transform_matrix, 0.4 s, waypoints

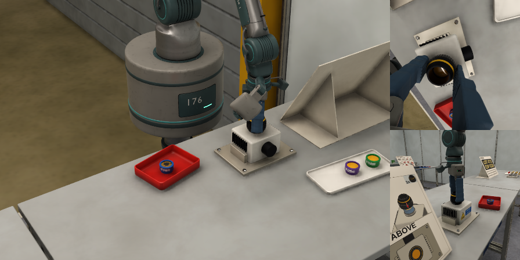R 506 -4 110, 0 0 -100, 84 -54 0, 55. Base. Camera 1738 -910 1082, -73 42 -54, 50 86 -1
matrix: 0.541 0.841 -0.001 0.506 0.841 -0.541 0.004 -0.004 0.002 -0.003 -1.000 0.110; gripper: 0.055
base: 0.000 0.000 0.000

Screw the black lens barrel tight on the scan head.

matrix: 0.756 0.654 0.004 0.500 0.654 -0.756 -0.003 -0.012 0.001 0.004 -1.000 0.109; gripper: 0.045
